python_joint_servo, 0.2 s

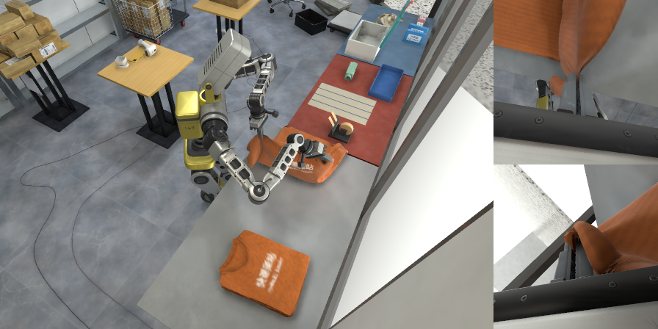R joints 60 56 -54 114 -149 77 172, 568 -280 279, 81 -14 -57, -46 46 -76, 3. L joints 103 1 -85 114 -87 84 82, 274 -98 275, 13 -17 -98, -53 -85 7, 2. Torso joints 433. Base. Camera 86 -1112 1391, 7 60 -80, 99 -10 1
right.servo_j([1.044, 0.971, -0.950, 1.997, -2.603, 1.349, 3.010])
right.gripper.move(0.003)
left.servo_j([1.799, 0.025, -1.480, 1.986, -1.514, 1.465, 1.433])
left.gripper.move(0.002)
torso.move(0.433)
base.move(0.000, 0.000, 0.000)

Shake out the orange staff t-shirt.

right.servo_j([1.043, 0.971, -0.950, 1.997, -2.602, 1.351, 3.011])
right.gripper.move(0.005)
left.servo_j([1.795, 0.028, -1.480, 1.986, -1.511, 1.464, 1.432])
left.gripper.move(0.000)
